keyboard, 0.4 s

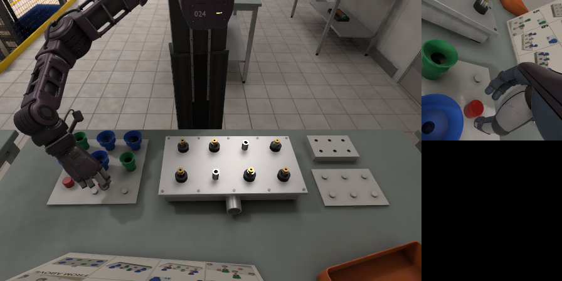R -278 533 336, 0 100 1, 84 0 -55, 35, tips 13 16 105, 20 63 105, 5 63 105, -8 34 55, -18 33 50. Base. Camera 583, 2 74 67, 100 -3 0

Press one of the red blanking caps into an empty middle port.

> d2 f26 w5
